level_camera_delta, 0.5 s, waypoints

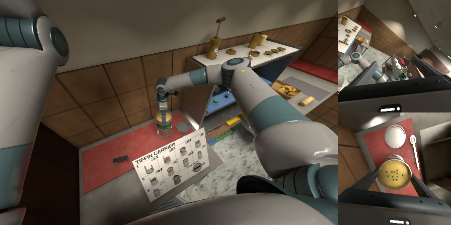R -36 616 510, 0 100 0, 5 0 -100, 114. L 10 -183 218, 97 24 2, 21 -77 -60, 128. Head -15 48. Camera 807, 0 75 67, 100 0 0

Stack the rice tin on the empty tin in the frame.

R499514500500500500490 L500500500500500500500
